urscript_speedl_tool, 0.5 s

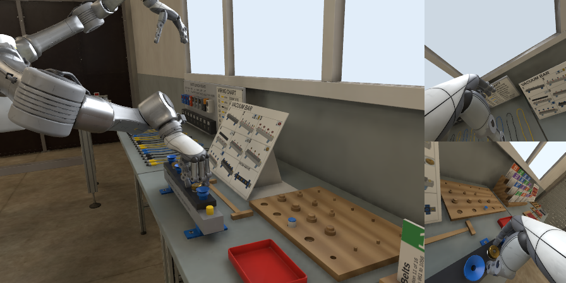R -59 322 814, 0 100 1, 78 0 -63, 21, tips 14 23 134, 17 75 136, 7 47 80, -11 43 71. L -159 -91 1338, 0 100 0, -84 0 -54, 104, tips 9 10 133, 25 -112 135, 6 -113 135, -11 -113 131. Camera 415, -1 24 97, 100 5 0

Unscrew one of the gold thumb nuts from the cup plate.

speedl(in_tool([0.000, 0.000, 0.000, 0.00, 0.00, 0.00]), a=5) # right
rq_move(224) # right
set_thumb([0.001, 0.013, 0.001]) # right
set_index([0.000, -0.004, -0.002]) # right
set_middle([0.000, 0.000, 0.000]) # right
set_ring([0.000, 0.000, 0.000]) # right
speedl(in_tool([0.000, 0.000, 0.000, 0.00, 0.00, 0.00]), a=5) # left
rq_move(0) # left
set_thumb([0.000, 0.000, 0.000]) # left
set_index([0.000, 0.000, 0.000]) # left
set_middle([0.000, 0.000, 0.000]) # left
set_ring([0.000, 0.000, 0.000]) # left
